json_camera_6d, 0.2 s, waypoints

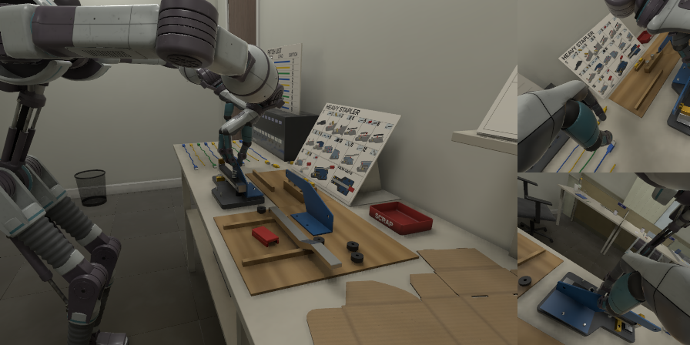R -74 -37 1045, -2 97 23, -93 7 -37, 0, tips 22 48 153, 30 66 154, 7 66 155. L -79 -166 1304, 0 95 30, -99 -4 11, 13, tips 22 -35 153, 23 -82 155, 8 -54 93. Camera 385, 0 -96 -30
{"right": {"position": [-0.074, -0.037, 1.045], "rotation": [0.378, 0.215, -0.901, -0.926, 0.071, -0.372], "gripper": 0.000, "thumb": [0.022, 0.048, 0.153], "index": [0.030, 0.066, 0.154], "middle": [0.007, 0.066, 0.155]}, "left": {"position": [-0.079, -0.166, 1.304], "rotation": [-0.121, 0.296, -0.948, -0.993, -0.038, 0.115], "gripper": 0.013, "thumb": [0.022, -0.035, 0.153], "index": [0.023, -0.082, 0.155], "middle": [0.008, -0.054, 0.093]}}

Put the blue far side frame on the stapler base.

{"right": {"position": [-0.073, -0.034, 1.046], "rotation": [0.378, 0.213, -0.901, -0.926, 0.071, -0.371], "gripper": 0.000, "thumb": [0.023, 0.067, 0.146], "index": [0.029, 0.055, 0.150], "middle": [0.007, 0.060, 0.152]}, "left": {"position": [-0.079, -0.166, 1.304], "rotation": [-0.121, 0.296, -0.948, -0.993, -0.037, 0.115], "gripper": 0.013, "thumb": [0.022, -0.035, 0.153], "index": [0.023, -0.082, 0.155], "middle": [0.008, -0.054, 0.093]}}
